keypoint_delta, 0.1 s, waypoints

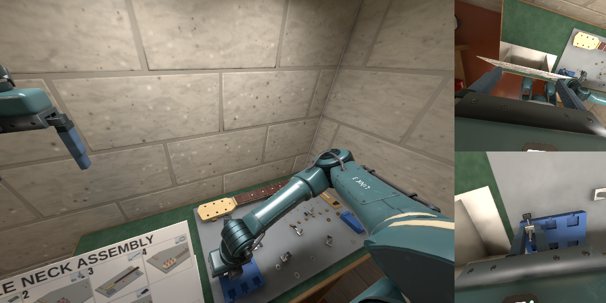R -5 557 200, -14 99 5, 92 11 37, 19. L -314 159 198, 0 100 0, 93 0 37, 110. Base. Head -22 32. Camera 608, 0 53 85, 100 0 0

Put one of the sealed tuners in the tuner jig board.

R503500498506501505487499498 L500501500 B500500500
